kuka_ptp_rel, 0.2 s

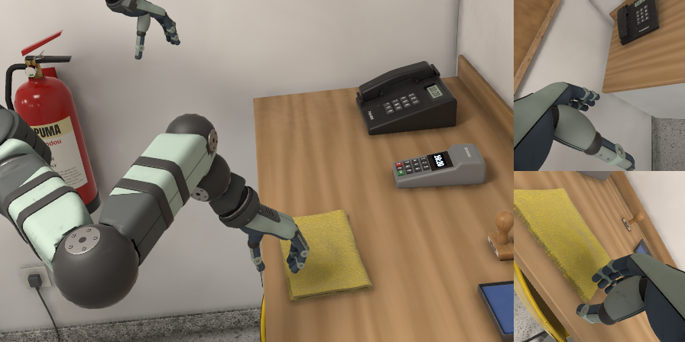R joints 114 107 76 131 84 28 -33, 328 -471 62, -5 2 -100, 81 -58 -6, 36, tips 13 15 105, 18 63 105, 4 64 105, -10 63 102. L joints 145 5 54 93 55 -17 -3, 535 24 267, 0 0 -100, -100 0 0, 81, tips 13 10 103, 18 -89 104, 3 -89 105, -11 -90 102. Torso joints 726. Camera -231 -1049 686, 59 63 -49, 68 -72 -10

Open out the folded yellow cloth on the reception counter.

R: PTP_REL {A1 -0.06, A2 -0.09, A3 -0.36, A4 -0.16, A5 -0.39, A6 0.23, A7 -0.12}
R: GRIP(24.0)
R: SET_thumb({thumb_x 0.0, thumb_y 2.2, thumb_z 0.0})
R: SET_middle({middle_x -1.0, middle_y -1.1, middle_z 0.0})
